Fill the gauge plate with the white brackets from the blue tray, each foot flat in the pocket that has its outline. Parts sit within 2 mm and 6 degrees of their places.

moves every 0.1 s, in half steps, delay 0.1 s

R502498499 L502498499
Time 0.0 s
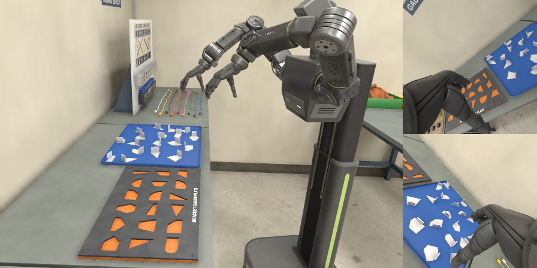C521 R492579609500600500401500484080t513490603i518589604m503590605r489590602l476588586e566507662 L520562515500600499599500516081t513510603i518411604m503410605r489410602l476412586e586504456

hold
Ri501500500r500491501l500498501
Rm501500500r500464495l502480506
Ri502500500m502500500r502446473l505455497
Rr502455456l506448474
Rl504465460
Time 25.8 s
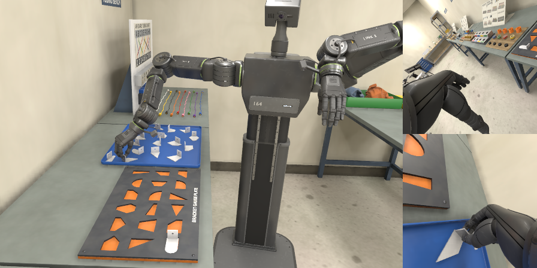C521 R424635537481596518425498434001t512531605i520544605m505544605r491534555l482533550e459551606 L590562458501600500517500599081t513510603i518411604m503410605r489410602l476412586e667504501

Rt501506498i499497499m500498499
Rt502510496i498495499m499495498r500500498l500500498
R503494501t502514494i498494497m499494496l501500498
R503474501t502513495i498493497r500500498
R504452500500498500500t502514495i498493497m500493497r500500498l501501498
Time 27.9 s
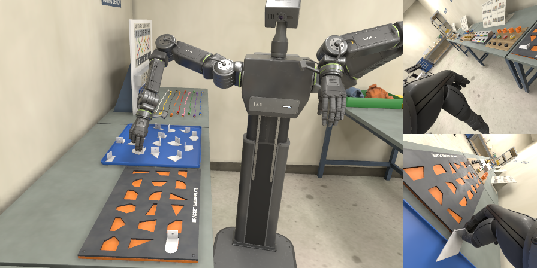C521 R443621526478597500506501400000t513532604i520543605m506543605r492535547l481535542e461526601 L590562458501600500517500599081t513510603i518411604m503410605r489410602l476412586e667505502

R536498482501448497500e488414366
R538502481501448497500e491436375
R541502484503446497500e496458393
R540502487503446497500e499472406
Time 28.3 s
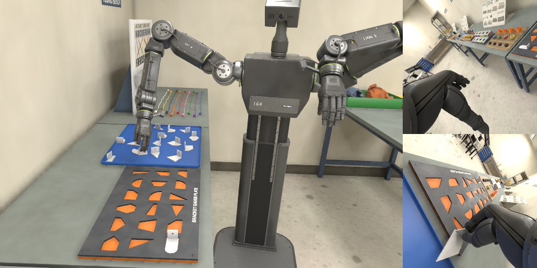C521 R449621523479598493534501406000t513532604i520543605m506543605r492535547l481535542e460514582 L590562458501600500517500599081t513510603i518411604m503410605r489410602l476412586e666504501

R538500488503446497500
R538500488503448497500
R537498486503448497500
R537498484504448499500
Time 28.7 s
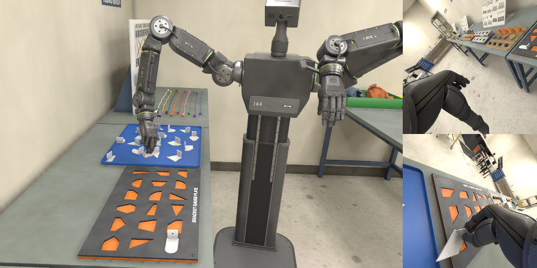C521 R454621521482598490557502418000t513532604i520543605m506543605r492535547l481535542e460511572 L590562458501600500517500599081t513510603i518411604m503410605r489410602l476412586e667504501

R537498484504448499500
R535498485502448499500
R535498485502448499500
R535498485502448499500
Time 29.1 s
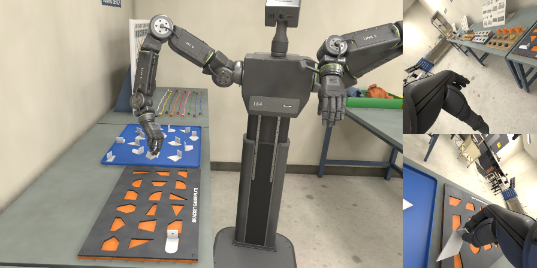C521 R460621517487598487580502440000t513532604i520543605m506543605r492535547l481535542e461510561 L590562458501600500517500599081t513510603i518411604m503410605r489410602l476412586e667504501

R535498485502448499500
R537500484502448499500
R536498482503448501500
R536500482503448501500
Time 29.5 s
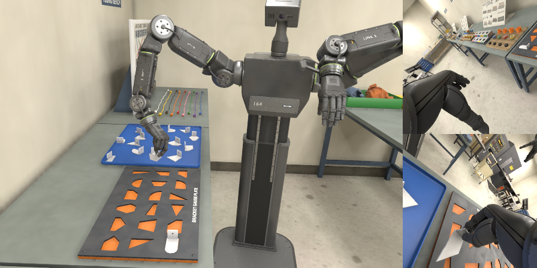C521 R466622514491598485594503466000t513532604i520543605m506543605r492535547l481535542e462510553 L590562458501600500517500599081t513510603i518411604m503410605r489410602l476412586e667504501

R542512480502452499500e513510437
R545526479502460499500i499494498m498493496r500501500e507522440
R537540484502474499500
R522544492500486500500
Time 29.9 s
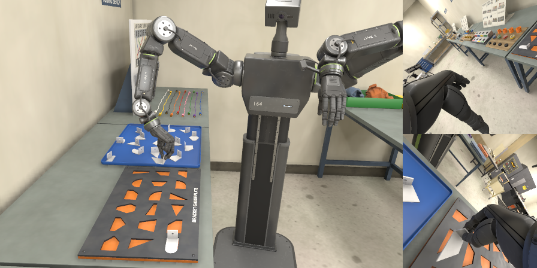C521 R472624511495599484600503491000t513532604i520543606m505543605r492536547l481535542e463513543 L590562458501600500517500599081t513510603i518411604m503410605r489410602l476412586e667504501

R512534498
Rm500494497
hold
hold
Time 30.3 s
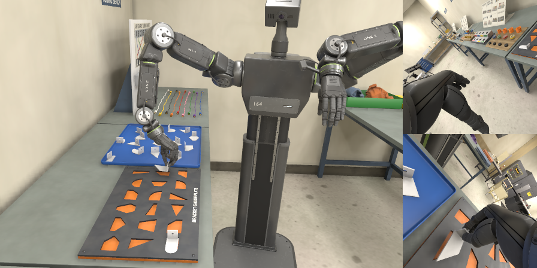C521 R474629510496599484600503495000t513532604i521543606m504543605r492536547l481535542e462517542 L590562458501600500517500599081t513510603i518411604m503410605r489410602l476412586e667504501

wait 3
R501498502
hold
hold
R503502501504494500500
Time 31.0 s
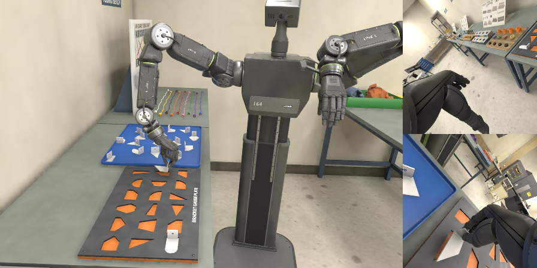C521 R474630510496599484600503495000t513532604i521543606m504543605r492536547l481535542e462517542 L590562458501600500517500599081t513510603i518411604m503410605r489410602l476412586e667504501

R504508500506488500500
R504512500506488500500
R504514500
R503514501
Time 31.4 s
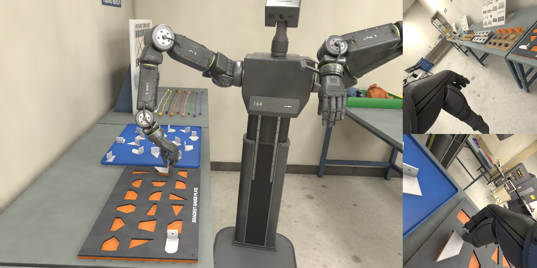C521 R474631510497599487600503500000t513532604i521543606m504543605r492536547l481535542e462519538 L590562458501600500517500599081t513510603i518411604m503410605r489410602l476412586e667504501

R503514501
R504510500
R506506498
R506502500495500498500
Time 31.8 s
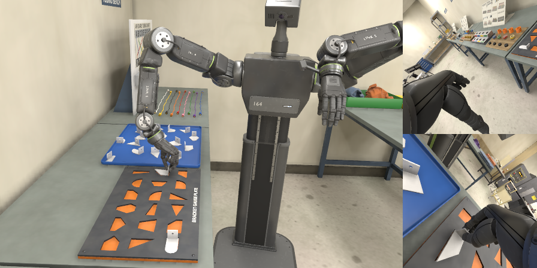C521 R474634510497599487600503501000t513532604i521543606m504543605r492536547l481535542e462520538 L590562458501600500517500599081t513510603i518411604m503410605r489410602l476412586e667504501

R503500503492500495500
R502500506489500493500
R500502506487500494500i497493497m500494497
R498504507487500494500
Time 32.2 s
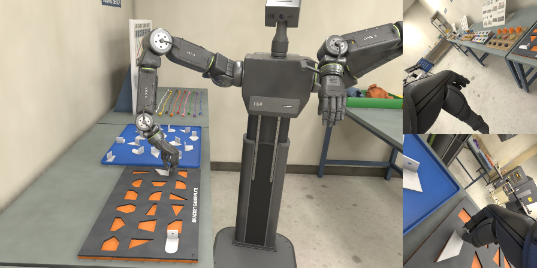C521 R475634510500598482600500501000t513532604i521543606m504543605r492536547l481535542e460522541 L590562458501600500517500599081t513510603i518411604m503410605r489410602l476412586e667504501

R496506506487500494500
R496504506
hold
hold
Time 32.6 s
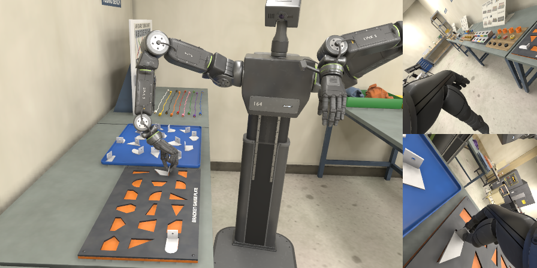C521 R474635510503597477600497501000t512532604i519543606m505543606r492536547l481535542e457524545 L590562458501600500517500599081t513510603i518411604m503410605r489410602l476412586e667504501

hold
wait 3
R501492502
R500484500503500501500
R503476497513500506500
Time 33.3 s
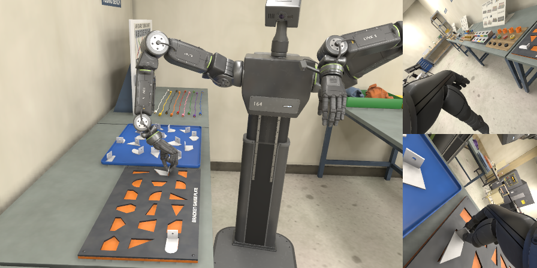C521 R474634511502597477600498501000t512532604i519543606m505543606r492536547l481535542e457523545 L590562458501600500517500599081t513510603i518411604m503410605r489410602l476412586e667504501

R505472496521500509500
R507478495521498509500
hold
hold
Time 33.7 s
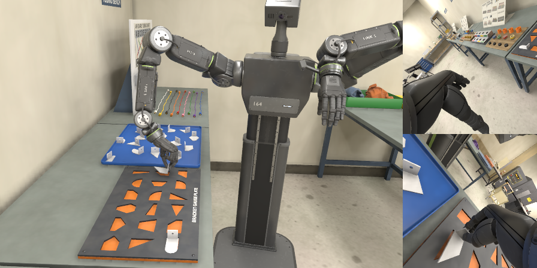C521 R474631510498599486600502501000t512532604i519543606m505543606r492536547l481535542e462518539 L590562458501600500517500599081t513510603i518411604m503410605r489410602l476412586e667504501

hold
hold
hold
Rl501499501
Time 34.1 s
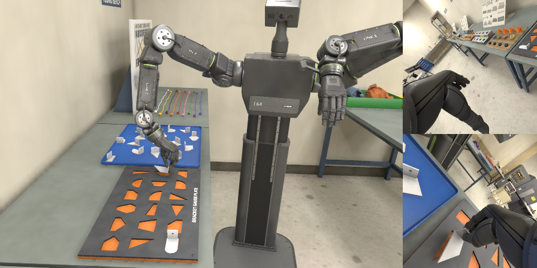C521 R474631510498599487600502501000t512532604i519543606m505543606r492536547l481535542e463518538 L590562458501600500517500599081t513510603i518411604m503410605r489410602l476412586e667504502

hold
hold
Rl501499501
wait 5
R500500504497502493500
R498504505496502484500
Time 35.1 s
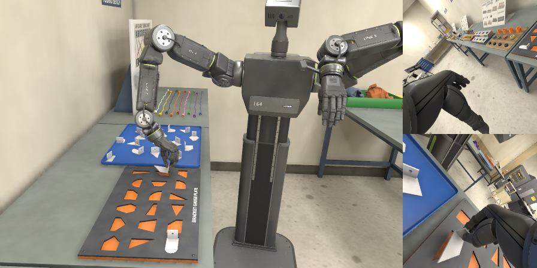C521 R474631510499599487600501501000t512532604i519543606m505543606r492536547l483534544e462518539 L590562458501600500517500599081t513510603i518411604m503410605r489410602l476412586e667504501

R498506505496502482500
R499508503
R501510502498502494500
R502512499
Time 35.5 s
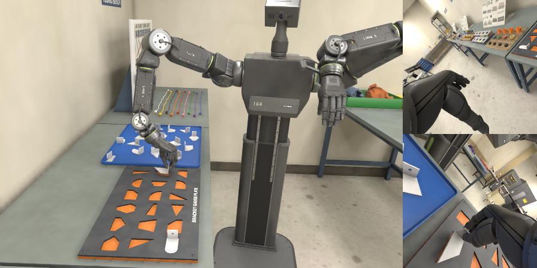C521 R474632510506599486600494500000t512532604i519543606m505543606r492536547l483534544e460522541 L590562458501600500517500599081t513510603i518411604m503410605r489410602l476412586e667504501

R506510500
R507504497
R506502500495500498500
R503500503490500495500
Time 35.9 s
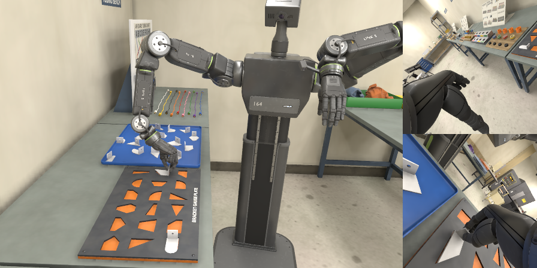C521 R475633510507599485600493500000t512532604i519543606m505543606r492536547l483534544e459524541 L590562458501600500517500599081t513510603i518411604m503410605r489410602l476412586e667504501

R502502506487500494500
R500502506487500494500
R498504507487500494500
R497504508490500495500
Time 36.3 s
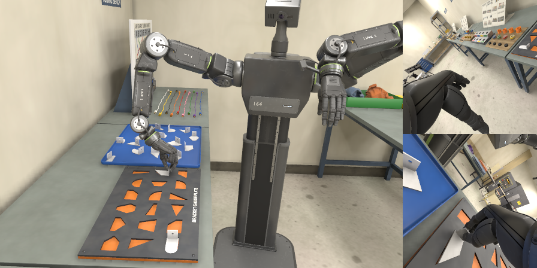C521 R474634510510597478599490500000t512532604i519543606m505543606r492536547l483534544e456526545 L590562458501600500517500599081t513510603i518411604m503410605r489410602l476412586e667504501

R496504506492500497500
hold
hold
hold
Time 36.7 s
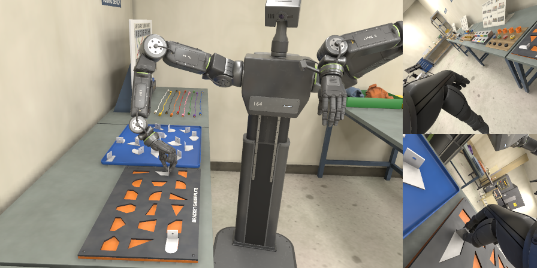C521 R474635511512596475599488501000t512532604i519543606m505543606r492536547l483534544e455528548 L590562458501600500517500599081t513510603i518411604m503410605r489410602l476412586e667504501

hold
Rt501507498i499496499m500497499
Rt500499500i500499500m500499500
Ri500501500m500501500
Rt500498500i500502500m500502500
Rt500498500i500505501m500503500
Rt500498500i500504500m500503500
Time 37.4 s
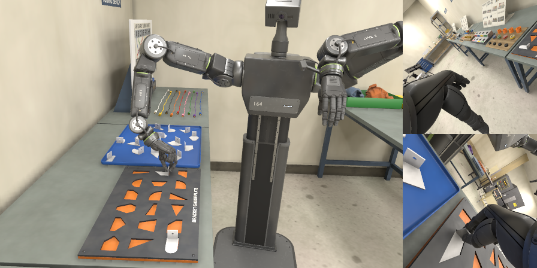C521 R474635511512596475599488501002t512530604i519544606m505546606r492536547l483534544e455528548 L590562458501600500517500599081t513510603i518411604m503410605r489410602l476412586e667504501

Rt501492500i500509498m500509499r500498502l500500501
Ri501516498m500509499r500499502l499500503
Rt501495500i501515499r500498505l500500503
Ri501507500r500500504l500499503
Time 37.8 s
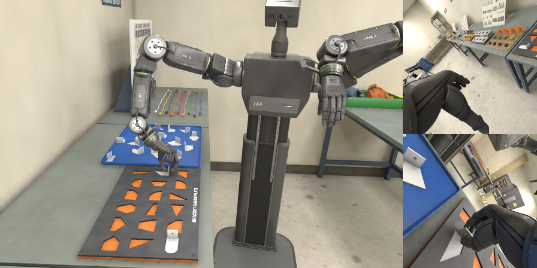C521 R474635511512596475599488501020t513523604i520557605m505555605r492535550l482534546e455528548 L590562458501600500517500599081t513510603i518411604m503410605r489410602l476412586e667504501

Ri500499500r500499503l500500501
Rr500500502l500500501
Ri500498500l500500501
Rr500500502
R503488501l500500501
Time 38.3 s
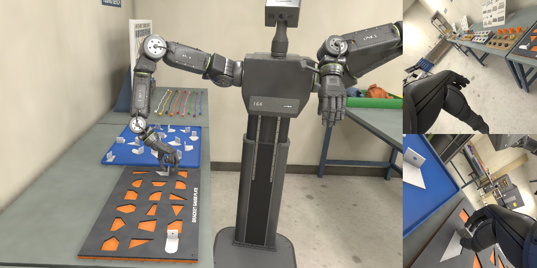C521 R474635511512596475599488501020t513523604i520556605m505556605r492534554l482533548e455528548 L590562458501600500517500599081t513510603i518411604m503410605r489410602l476412586e667504501

R503472501l500500501e509474496
R503446501r500500501l500500501e517452500
R501420502e527432505
R503400501l501500501e536418510
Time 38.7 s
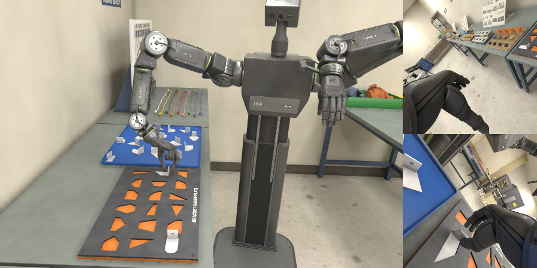C521 R474628511511596475599488501020t513523604i520556605m505556605r492534555l482533549e457521548 L590562458501600500517500599081t513510603i518411604m503410605r489410602l476412586e667504501

R503390501
R503406503
R503438503
hold
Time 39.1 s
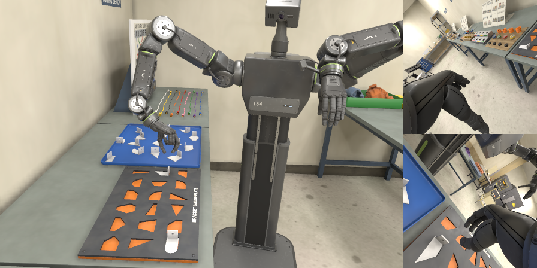C521 R474613511511596475599489501020t513523604i520556605m505556605r492534555l482533550e463509551 L590562458501600500517500599081t513510603i518411604m503410605r489410602l476412586e667504501

hold
hold
hold
R501498502
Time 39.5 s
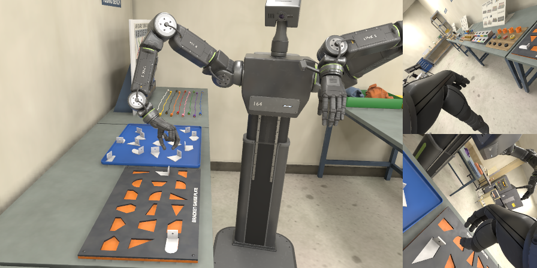C521 R474612511512596475599488501020t513523604i520556605m505556605r492534555l482533550e464508551 L590562458501600500517500599081t513510603i518411604m503410605r489410602l476412586e667504501

R494496507501500502500
R480494520502500506500
R456492542502500512500
R430488569504500518500e504482539
R406482602508502522500e505478558
